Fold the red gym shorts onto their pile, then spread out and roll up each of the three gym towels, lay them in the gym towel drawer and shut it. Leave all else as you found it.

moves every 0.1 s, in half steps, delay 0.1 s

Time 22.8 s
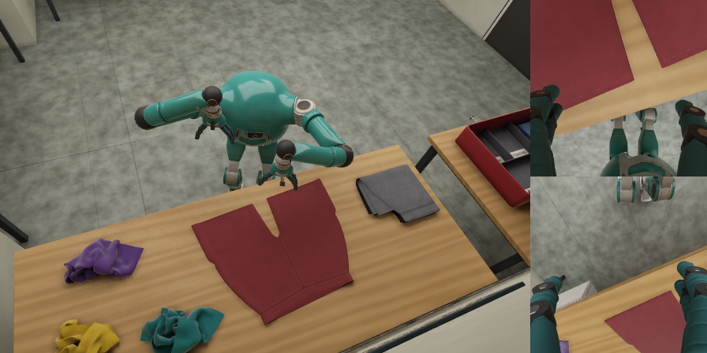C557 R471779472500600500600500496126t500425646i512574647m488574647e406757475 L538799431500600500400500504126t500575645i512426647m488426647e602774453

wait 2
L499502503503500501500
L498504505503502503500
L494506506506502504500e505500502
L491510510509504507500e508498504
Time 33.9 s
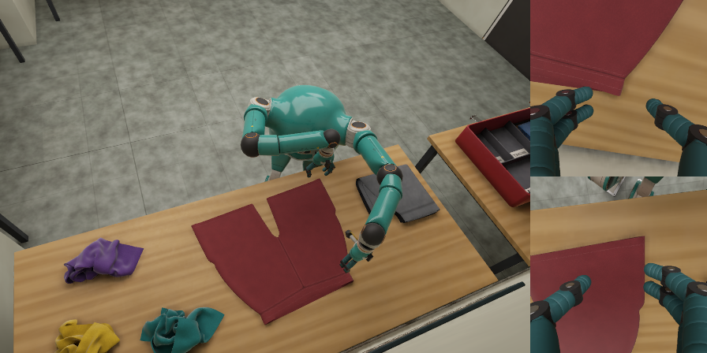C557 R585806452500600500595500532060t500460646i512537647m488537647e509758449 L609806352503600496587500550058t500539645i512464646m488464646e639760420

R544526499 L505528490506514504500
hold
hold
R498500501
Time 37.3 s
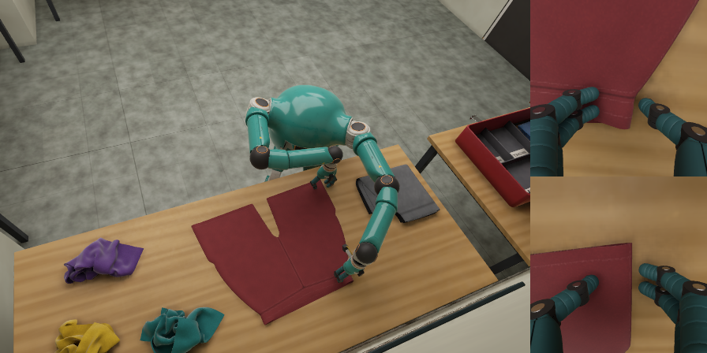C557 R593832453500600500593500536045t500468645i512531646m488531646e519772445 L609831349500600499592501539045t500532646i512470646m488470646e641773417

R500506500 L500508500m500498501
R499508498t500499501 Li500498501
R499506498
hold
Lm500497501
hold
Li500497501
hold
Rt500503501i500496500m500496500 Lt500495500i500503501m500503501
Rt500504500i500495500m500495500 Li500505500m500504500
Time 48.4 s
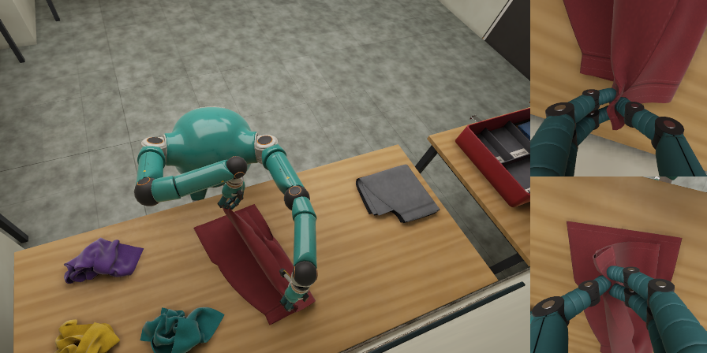C557 R492792402493600495580508560000t500483643i512495644m488496644e425750388 L549806316498599489579508561000t500504645i512490646m488489646e550765395

hold
hold
hold
hold
L500500500
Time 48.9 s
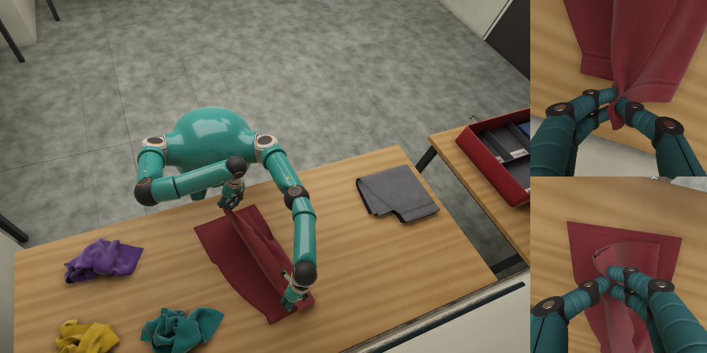C557 R492792401493600495580508560000t500483643i512495644m488496644e425750388 L549806316498599489579508561000t500504645i512490646m488489646e550765395

hold
R494496496501502497500 L497500499501502497500
R478486487505504492500 L488502496501504491500
R463478479510508486500 L479504495501508485500
R458474477510510486500 L476504494502508482500
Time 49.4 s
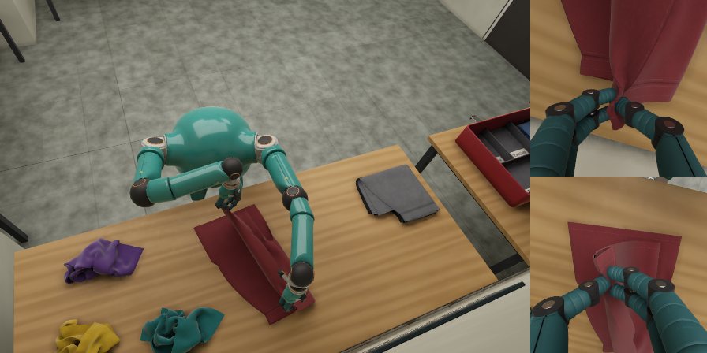C557 R489790400497600498581503558000t500483643i512495644m488496644e421751387 L547807316502599489581505559000t500504645i512490646m488489646e548765395

R458484479510508486500 L479506495502508482500
R462512482509504488500 L481512494502506487500
R462534484509504488500 L483520493500506487500
R464542483509504488500 L483522493500506487500
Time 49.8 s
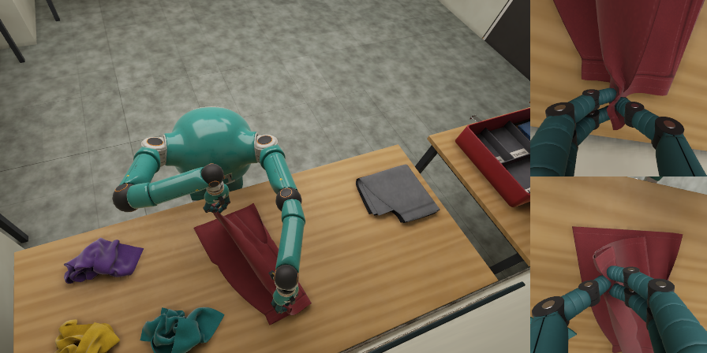C557 R480790395508600505584491554000t500483643i512495644m488496644e407755384 L543809315513599490584494555000t500504645i512490646m488489646e543765393

R464542483507504489500e434536494 L485522495500506489500
R465542485507502489500 L483522495498504490500
R466542487507502489500 L483522495498504490500
R470544487509504488500 L488522496500506489500
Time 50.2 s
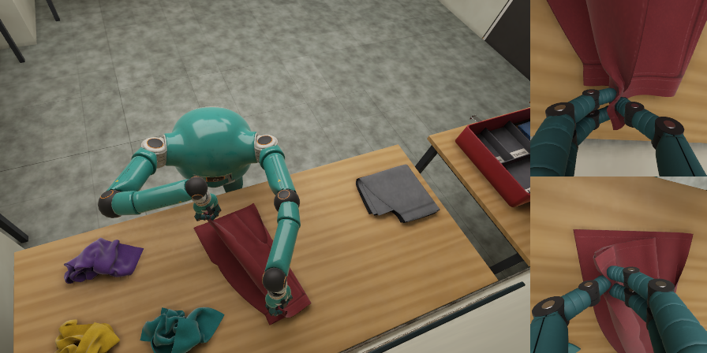C557 R473799392517598510584481551000t500483643i512495644m488496644e394763382 L539813313521597489585487551000t500504645i512490646m488489646e541766392

R474544488509504488500 L488522496502506489500
R477544489507502489500 L488522496502506489500
R478546491507504489500 L488522496500506487500
R478546491507504489500 L490524495500506487500
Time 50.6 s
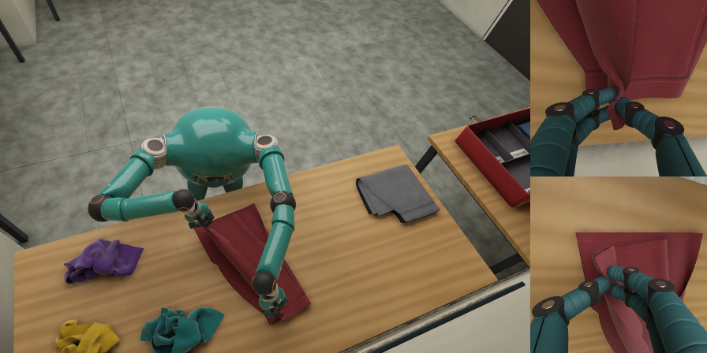C557 R468809390526596515583470548000t500483643i512495644m488496644e382773383 L537818313529595489586479547000t500504645i512490646m488490646e538769391

R480544490506502487500 L490522497502504489500
R482542492506502487500e453532517 L490520497502504489500
R485540495509504488500e459528517 L492518496502506489500
R488538496509504488500e467526516 L495518498500506487500
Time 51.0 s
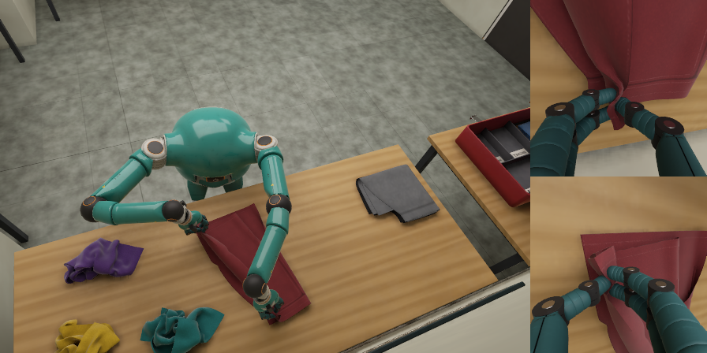C557 R464818388535592518580460545000t500483643i512495644m488496644e372781386 L534823312537592489585471544000t500504645i512490646m488490646e535771390

R490540495507504489500 L495518498500504487500
R490540495507504489500 L495520498500504489500
R490534495505502490500 L495516498501504491500i500521490
R495518498 L497508499
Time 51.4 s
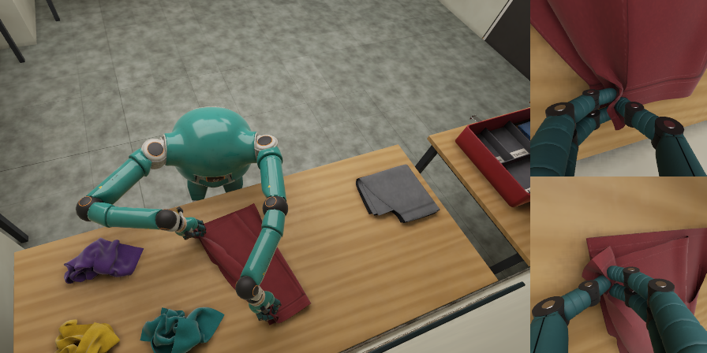C557 R462826387543587522578451540000t500483643i512495644m488496644e365787389 L533827311544589487584464541000t500504645i512490646m488491645e532773389

hold
hold
hold
hold
R509494507505500492500
